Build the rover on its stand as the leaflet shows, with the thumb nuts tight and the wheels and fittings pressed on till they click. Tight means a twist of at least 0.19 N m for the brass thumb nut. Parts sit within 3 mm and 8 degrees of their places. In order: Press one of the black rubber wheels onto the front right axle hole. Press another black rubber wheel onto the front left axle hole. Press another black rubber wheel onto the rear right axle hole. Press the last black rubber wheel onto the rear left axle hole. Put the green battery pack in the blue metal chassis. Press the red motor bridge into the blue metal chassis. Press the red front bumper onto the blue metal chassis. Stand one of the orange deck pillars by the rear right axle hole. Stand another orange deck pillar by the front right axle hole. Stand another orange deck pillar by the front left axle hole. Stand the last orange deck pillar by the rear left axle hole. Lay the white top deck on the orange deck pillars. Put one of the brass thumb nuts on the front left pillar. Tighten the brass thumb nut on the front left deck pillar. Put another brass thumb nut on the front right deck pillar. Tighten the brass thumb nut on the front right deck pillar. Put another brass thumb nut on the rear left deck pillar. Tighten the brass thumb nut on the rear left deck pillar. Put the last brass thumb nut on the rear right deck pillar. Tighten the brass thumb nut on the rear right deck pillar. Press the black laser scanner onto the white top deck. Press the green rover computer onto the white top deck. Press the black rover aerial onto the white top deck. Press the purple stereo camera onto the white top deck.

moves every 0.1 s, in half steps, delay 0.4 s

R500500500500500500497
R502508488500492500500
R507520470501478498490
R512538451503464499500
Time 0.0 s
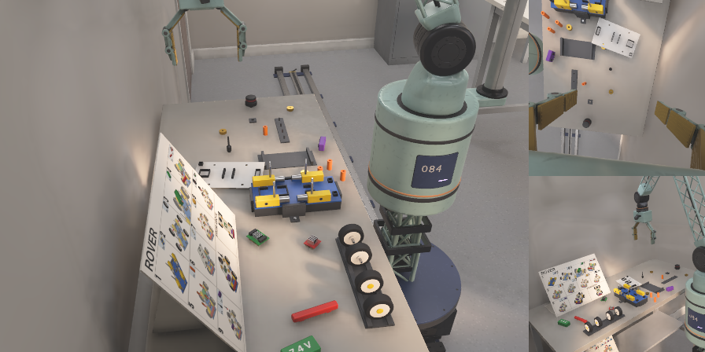C535 R455633585501600500400501491176e545473576

R513552437503452499491
R518560423503442499500
R520562418501438496493
R524564413501438496500
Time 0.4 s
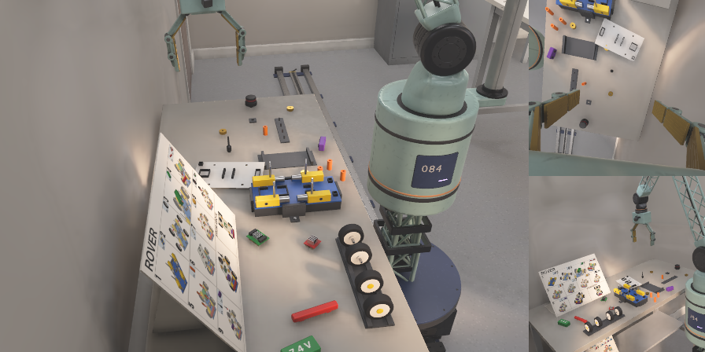C535 R456636581502600501402502481166e544473575

R524564413500438496493
R522566412498438495500
R519566413498438495493
R521562416498440495500
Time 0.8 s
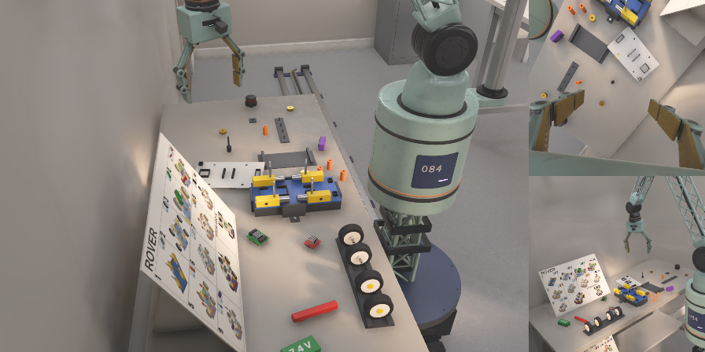C535 R459648567503600504416504446152e537477567

R521558416497442497496
R518552428497450497500
R515542444497462497500
R510524467495476496500
